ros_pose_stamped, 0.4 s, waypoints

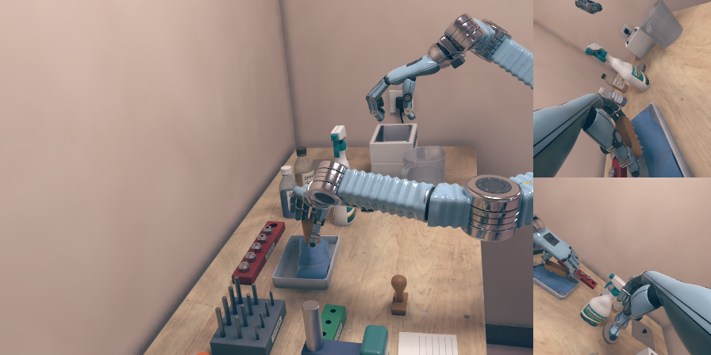R 537 -42 300, 0 0 -100, 100 0 0, 58, tips 16 52 128, 25 126 127, 7 126 127, -11 127 123, -27 130 106. L 712 212 108, 29 10 -95, -33 94 0, 91, tips 16 -35 130, 25 -142 128, 6 -142 128, -11 -137 122, -28 -140 106. Camera 382 1293 714, 34 -86 -38, -94 -31 -13
right_pose: {position: {x: 0.5375, y: -0.0423, z: 0.3000}, orientation: {x: 0.708, y: 0.706, z: -0.001, w: 0.002}}
right_gripper: {position: 0.0577}
right_thumb: {thumb_x: 0.0165, thumb_y: 0.0517, thumb_z: 0.1281}
right_index: {index_x: 0.0247, index_y: 0.1258, index_z: 0.1274}
right_middle: {middle_x: 0.0066, middle_y: 0.1260, middle_z: 0.1274}
right_ring: {ring_x: -0.0112, ring_y: 0.1269, ring_z: 0.1227}
right_little: {little_x: -0.0275, little_y: 0.1295, little_z: 0.1061}
left_pose: {position: {x: 0.7121, y: 0.2118, z: 0.1075}, orientation: {x: -0.167, y: 0.974, z: 0.024, w: 0.151}}
left_gripper: {position: 0.0910}
left_thumb: {thumb_x: 0.0165, thumb_y: -0.0346, thumb_z: 0.1295}
left_index: {index_x: 0.0248, index_y: -0.1423, index_z: 0.1276}
left_middle: {middle_x: 0.0062, middle_y: -0.1418, middle_z: 0.1277}
left_ring: {ring_x: -0.0112, ring_y: -0.1370, ring_z: 0.1222}
left_little: {little_x: -0.0277, little_y: -0.1397, little_z: 0.1065}

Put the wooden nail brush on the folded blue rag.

right_pose: {position: {x: 0.5372, y: -0.0423, z: 0.3001}, orientation: {x: 0.708, y: 0.707, z: -0.001, w: 0.001}}
right_gripper: {position: 0.0579}
right_thumb: {thumb_x: 0.0166, thumb_y: 0.0514, thumb_z: 0.1281}
right_index: {index_x: 0.0247, index_y: 0.1259, index_z: 0.1274}
right_middle: {middle_x: 0.0066, middle_y: 0.1261, middle_z: 0.1274}
right_ring: {ring_x: -0.0112, ring_y: 0.1268, ring_z: 0.1226}
right_little: {little_x: -0.0273, little_y: 0.1300, little_z: 0.1066}
left_pose: {position: {x: 0.7222, y: 0.2084, z: 0.1028}, orientation: {x: -0.130, y: 0.979, z: 0.020, w: 0.157}}
left_gripper: {position: 0.0760}
left_thumb: {thumb_x: 0.0169, thumb_y: -0.0425, thumb_z: 0.1305}
left_index: {index_x: 0.0238, index_y: -0.1325, index_z: 0.1287}
left_middle: {middle_x: 0.0064, middle_y: -0.1368, middle_z: 0.1282}
left_ring: {ring_x: -0.0113, ring_y: -0.1375, ring_z: 0.1223}
left_little: {little_x: -0.0277, little_y: -0.1397, little_z: 0.1064}
